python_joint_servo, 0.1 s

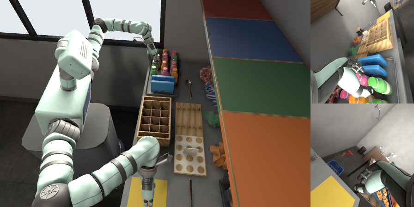R joints 152 94 -137 120 -150 137 -92, 441 -443 942, -2 -13 -99, -14 -98 14, 11, tips 13 27 105, 18 51 105, 3 52 105. L joints 59 106 -34 106 147 -71 -15, 496 350 951, -1 -1 -100, -60 80 0, 42, tips 12 -12 104, 18 -67 105, 4 -66 106. Torso joints 126. Base. Camera 449 -569 1645, 5 63 -77, 100 -6 1
right.servo_j([2.649, 1.634, -2.387, 2.094, -2.623, 2.387, -1.602])
right.gripper.move(0.011)
right.move_thumb(0.013, 0.027, 0.105)
right.move_index(0.018, 0.051, 0.105)
right.move_middle(0.003, 0.052, 0.105)
left.servo_j([1.025, 1.853, -0.601, 1.852, 2.570, -1.238, -0.268])
left.gripper.move(0.042)
left.move_thumb(0.012, -0.012, 0.104)
left.move_index(0.018, -0.067, 0.105)
left.move_middle(0.004, -0.066, 0.106)
torso.move(0.126)
base.move(0.000, 0.000, 0.000)

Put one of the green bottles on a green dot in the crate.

right.move_thumb(0.012, 0.027, 0.105)
right.move_index(0.017, 0.051, 0.105)
left.servo_j([1.001, 1.836, -0.613, 1.857, 2.534, -1.196, -0.289])
